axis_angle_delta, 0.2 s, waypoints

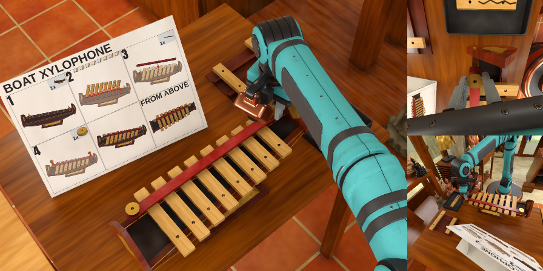R 767 -161 140, 0 0 -100, -92 -40 0, 27. Camera 160 292 1140, 52 -24 -82, -49 -87 -5

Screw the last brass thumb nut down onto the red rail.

position: 0.1 -0.1 0.0; rotation: 0.00 0.00 -1.00 31.5; gripper: 2.2
